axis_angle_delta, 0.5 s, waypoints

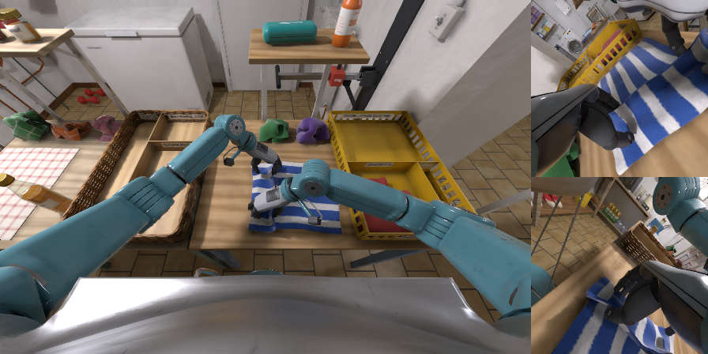R 330 -4 45, 0 2 -100, 0 100 2, 36, tips 15 22 125, 21 72 126, 4 72 125. L 496 1 44, 1 3 -100, 0 100 3, 37, tips 15 -21 124, 21 -73 125, 4 -73 125. Base. Head 0 57. Camera 127 0 580, 54 0 -84, 0 -100 0

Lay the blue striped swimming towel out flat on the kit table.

right position: -1.2 -0.4 2.6; rotation: -0.69 0.71 -0.15 0.4; gripper: 4.5; thumb: 0.0 -0.5 0.0; index: 0.0 0.5 0.0; middle: 0.0 0.5 0.0
left position: 1.1 -0.2 2.4; rotation: -1.00 -0.01 0.01 2.5; gripper: 4.4; thumb: 0.0 0.3 0.0; index: 0.0 -0.3 0.0; middle: 0.0 -0.3 0.0
base: 0.0 0.0 0.0
